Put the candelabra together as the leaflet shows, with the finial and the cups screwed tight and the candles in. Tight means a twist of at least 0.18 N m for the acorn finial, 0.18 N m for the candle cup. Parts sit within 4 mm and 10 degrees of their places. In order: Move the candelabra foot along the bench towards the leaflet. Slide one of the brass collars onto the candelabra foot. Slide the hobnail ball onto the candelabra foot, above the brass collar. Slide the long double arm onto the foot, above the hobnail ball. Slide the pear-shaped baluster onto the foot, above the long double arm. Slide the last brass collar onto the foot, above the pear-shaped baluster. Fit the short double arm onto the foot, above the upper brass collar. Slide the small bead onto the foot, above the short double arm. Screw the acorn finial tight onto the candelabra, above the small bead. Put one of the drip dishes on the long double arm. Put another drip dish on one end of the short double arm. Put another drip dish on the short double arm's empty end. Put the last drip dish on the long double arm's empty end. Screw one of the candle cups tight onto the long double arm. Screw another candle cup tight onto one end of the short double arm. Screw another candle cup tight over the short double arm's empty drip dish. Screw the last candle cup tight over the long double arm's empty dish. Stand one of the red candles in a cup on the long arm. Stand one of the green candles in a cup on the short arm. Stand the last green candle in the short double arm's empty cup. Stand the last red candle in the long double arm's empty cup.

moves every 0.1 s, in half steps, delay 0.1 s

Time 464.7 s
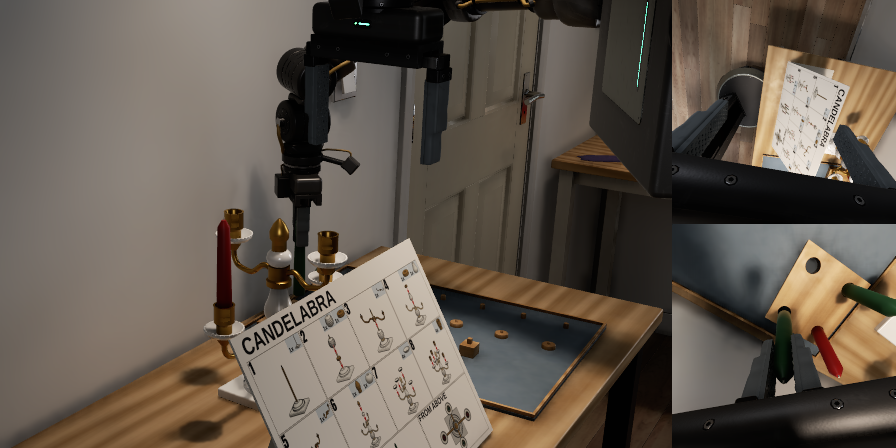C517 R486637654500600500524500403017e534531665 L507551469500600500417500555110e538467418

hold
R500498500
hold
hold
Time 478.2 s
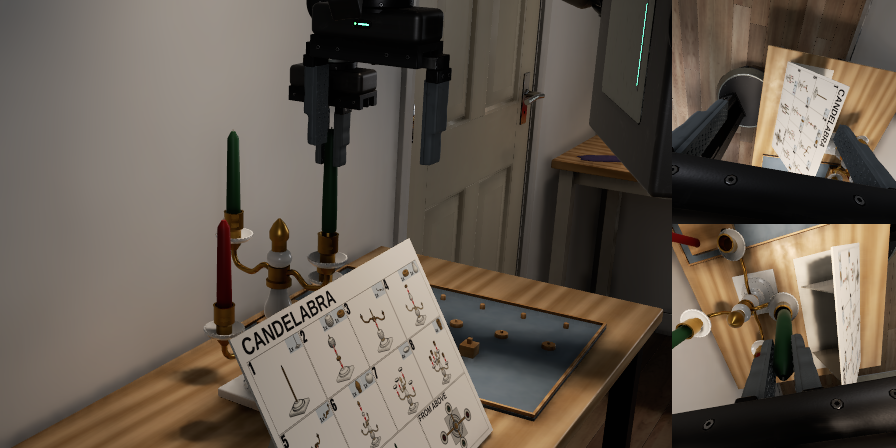C517 R498581575500600500586500449017e518489628 L507551469500600500417500555110e538467418

hold
hold
hold
R500500500
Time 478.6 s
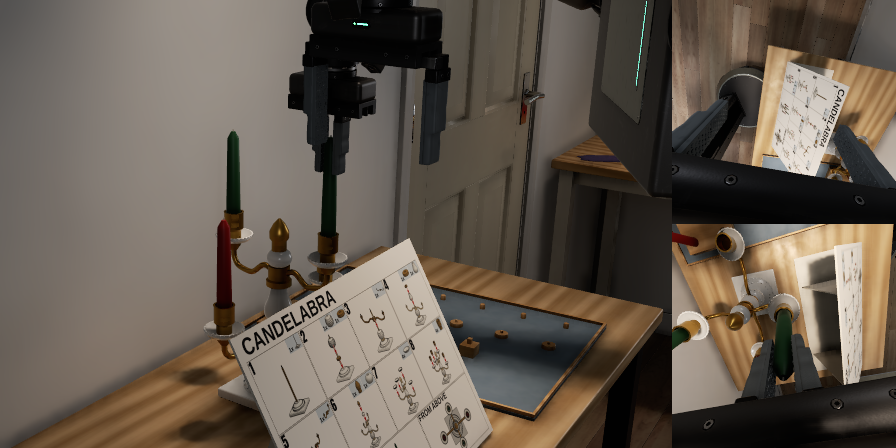C517 R498584575500600500586500449017e517491627 L507551469500600500417500555110e538467418

R500508500
R500524500
R500528500
R500518500
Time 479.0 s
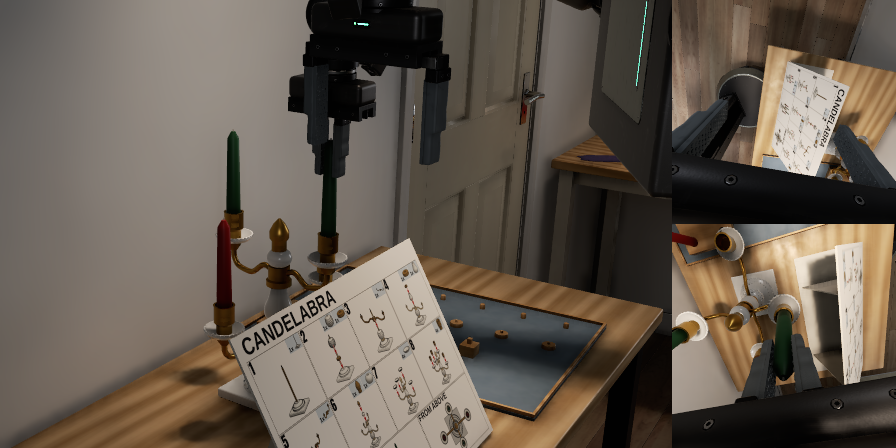C517 R498585575500600500586500449017e517492627 L507551469500600500417500555110e538467418

R500504500500500500525
hold
hold
hold
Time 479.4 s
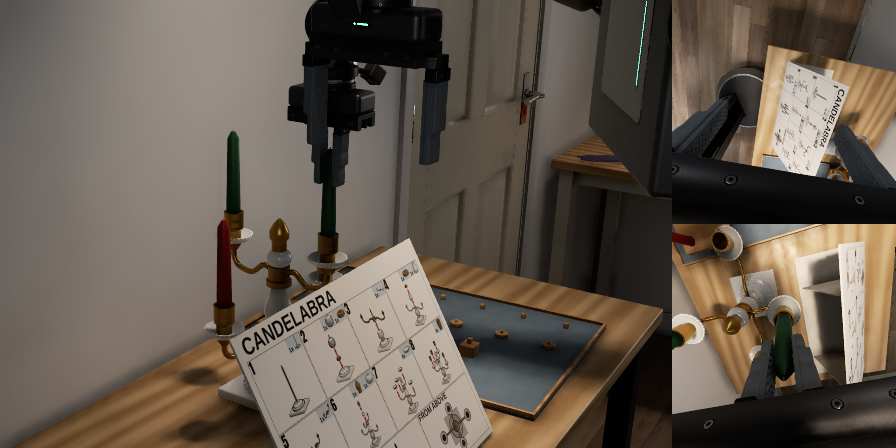C517 R498588575500600500586500449024e516494627 L507551469500600500417500555110e538467418

hold
hold
R504492507
R510476515
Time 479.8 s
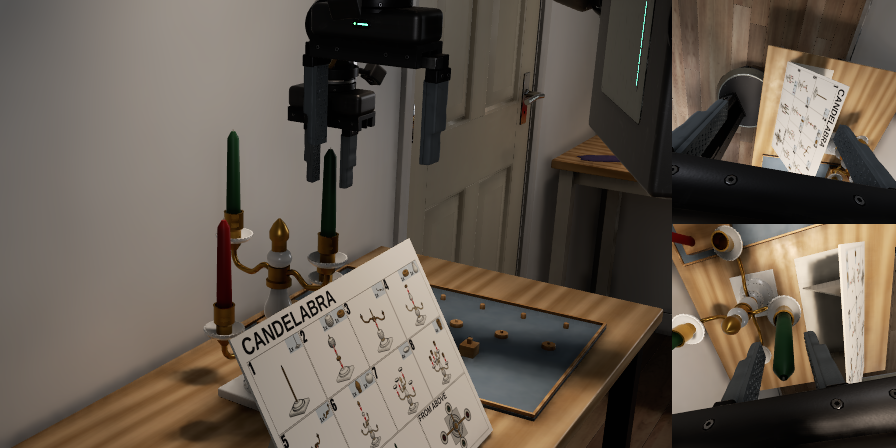C517 R498588575500600500586500449042e516494627 L507551469500600500417500555110e538467418

R512470526
R510476529
R500500543e514494536
R486524562e514510546
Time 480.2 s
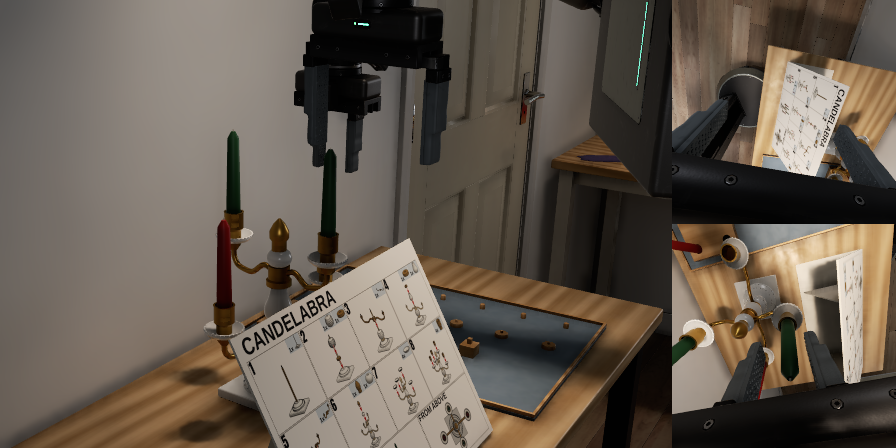C517 R500583579500600500586500449042e519491632 L507551469500600500417500555110e538467418

R475550581e513530556
R468568596
R464580605
R464584608
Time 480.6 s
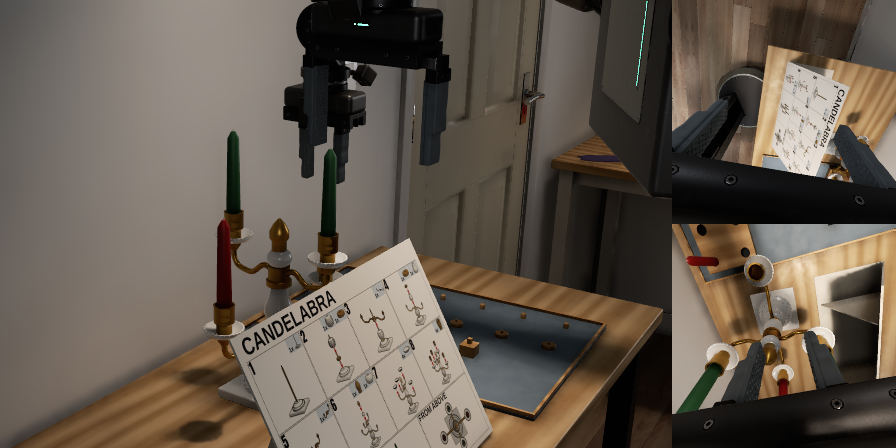C517 R494594596500600500586500449042e521496642 L507551469500600500417500555110e538467418

R463584606
R459586604e513552537
R458588600
R458590595e509572528
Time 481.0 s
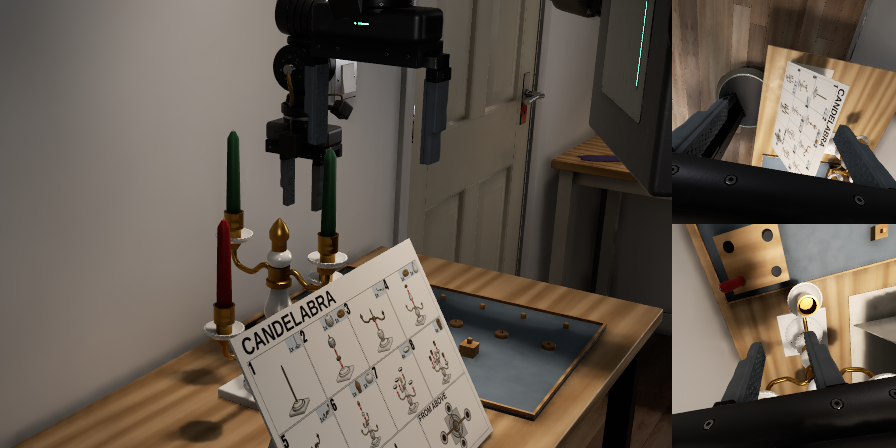C517 R487611617501600500586499449042e524508652 L507551469500600500417500555110e538467418

R460590591
R464584584
R471568565
R482548541
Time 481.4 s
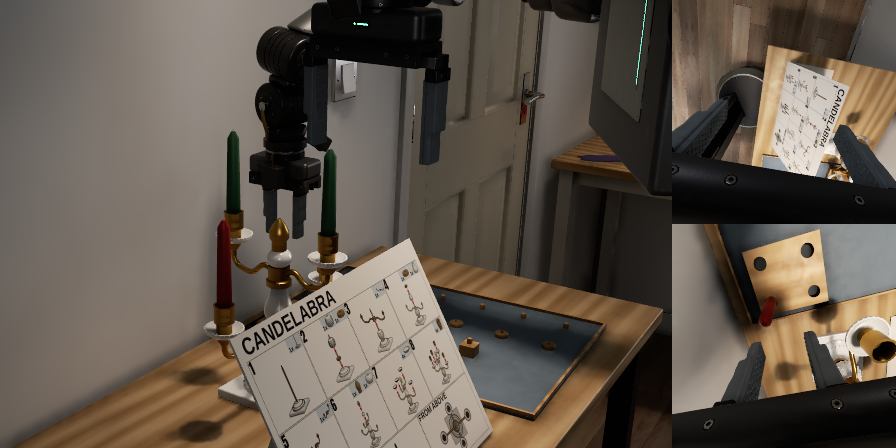C517 R479628635501600500586499449042e525522655 L507551469500600500417501555110e538467418

R490528521
R497512507
hold
R499500498
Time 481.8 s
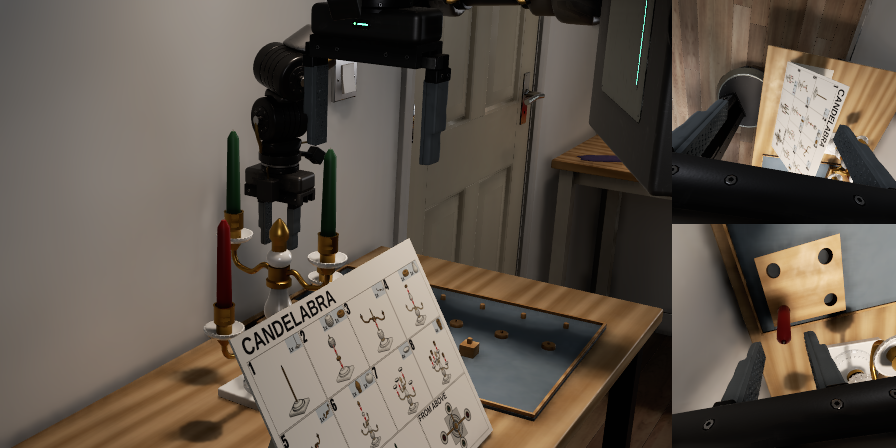C517 R477633639500600500586500449042e525527654 L507551469500600500417500555110e538467418

hold
R499504498
R498524497
R497548495
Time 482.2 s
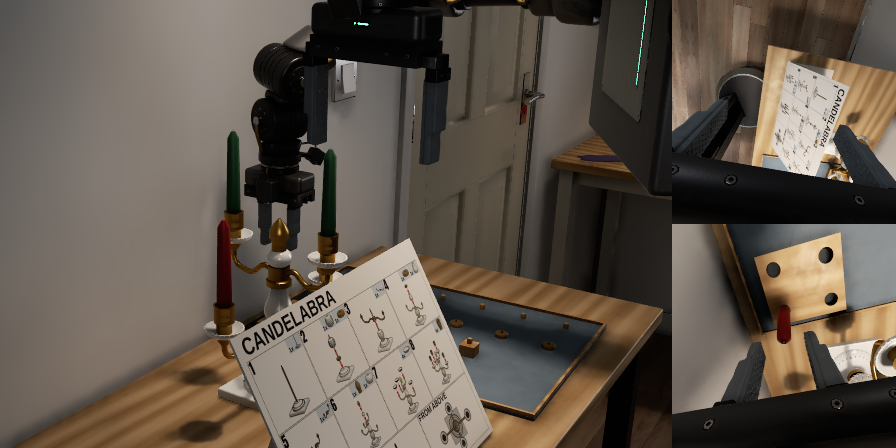C517 R477634639500600500586500449042e525527654 L507551469500600500417500555110e538467418

R498564497e495558482
R496564498
R497552499
R500536500
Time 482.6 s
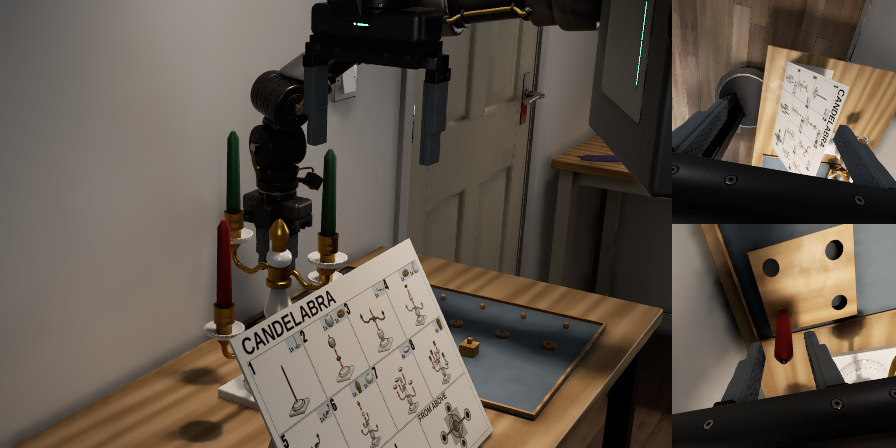C517 R476646638500600500586500449042e524537651 L507551469500600500417500555110e538467418

R500516500
hold
R500500500
R501500502500500500466
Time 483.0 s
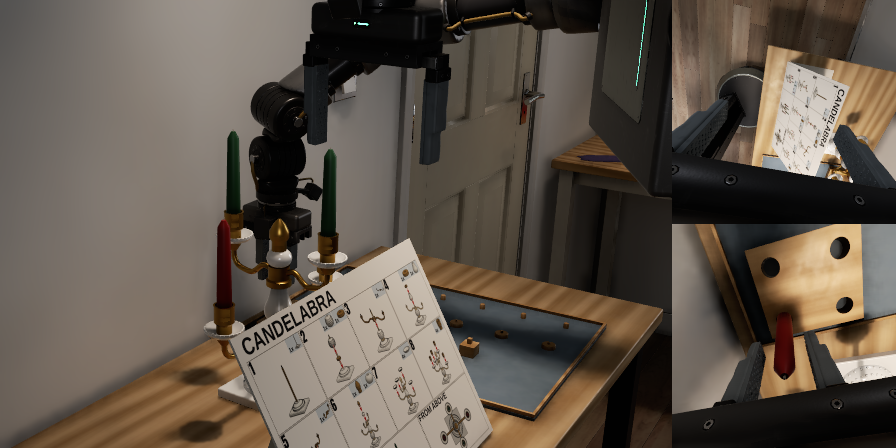C517 R476649638500600500586500449042e523540649 L507551469500600500417500555110e538467418

hold
hold
hold
hold
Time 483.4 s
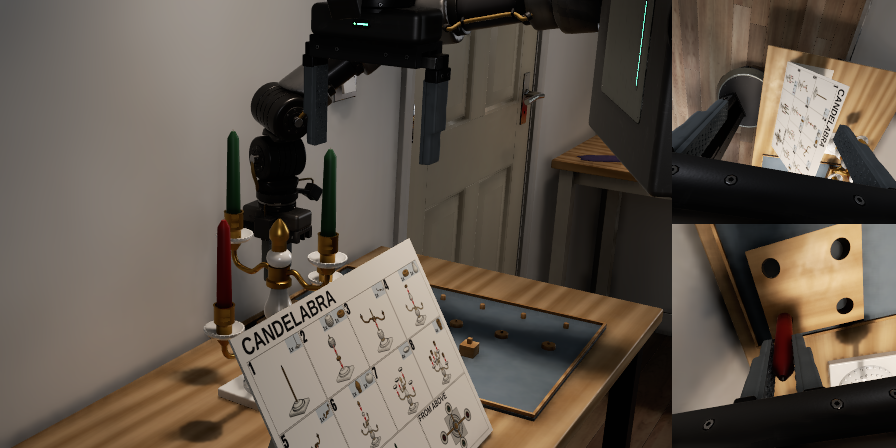C517 R476649639500600500586500449017e523540649 L507551469500600500417501555110e538467418

hold
R499496498
R499476498
R500454500
R501440502
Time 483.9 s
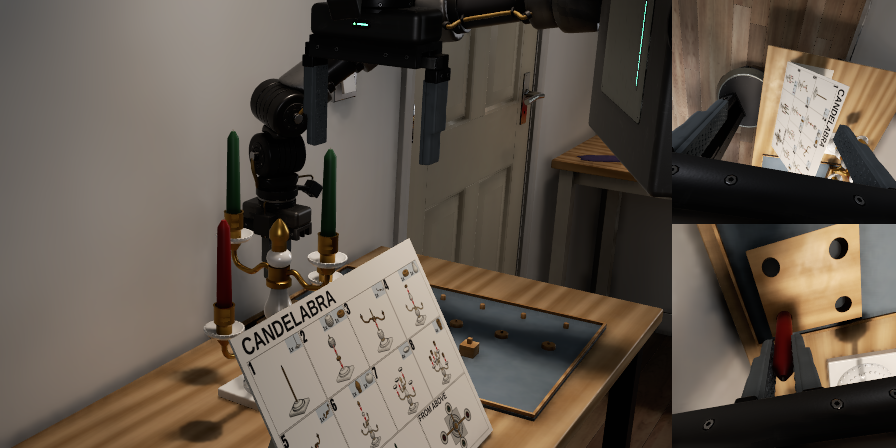C517 R476647639500600500586500449017e523539649 L507551469500600500417501555110e538467418

R502442499
R502460499
hold
hold
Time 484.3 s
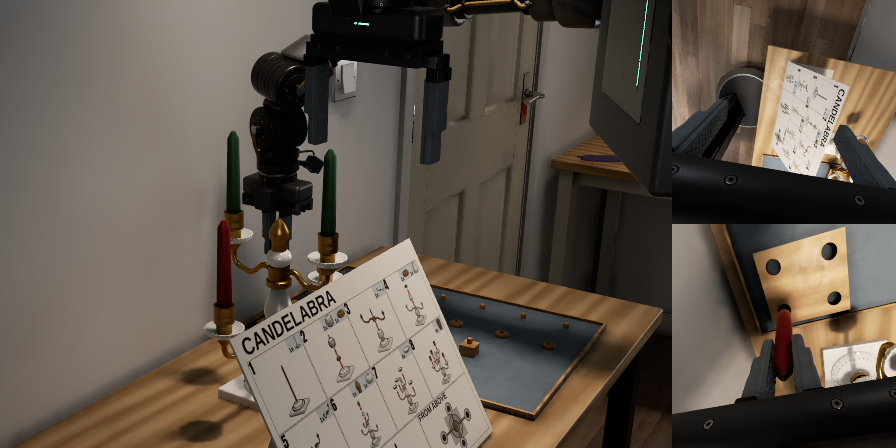C517 R477637639500600500586500449017e524532653 L507551469500600500417500555110e538467418

hold
hold
R508476494
R518450488
